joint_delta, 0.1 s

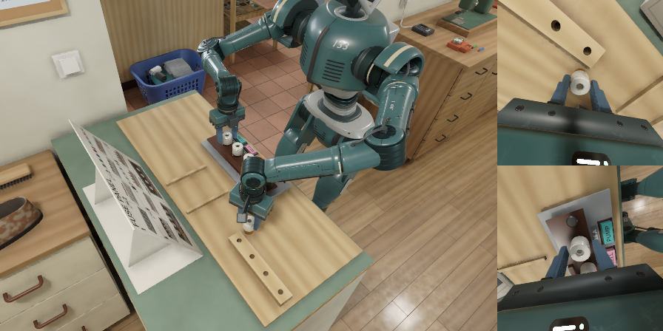R joints 61 30 -70 108 -113 102 165, 408 -96 75, 0 0 -100, -100 7 0, 46. L joints 92 34 -112 76 -83 70 64, 545 219 57, 0 0 -100, 39 -92 0, 35. Torso joints 435. Base. Camera 910 639 873, -44 -53 -73, -80 59 5

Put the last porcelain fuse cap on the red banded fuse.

R504502504504506505501500 L506502501509501505509485 B500500500
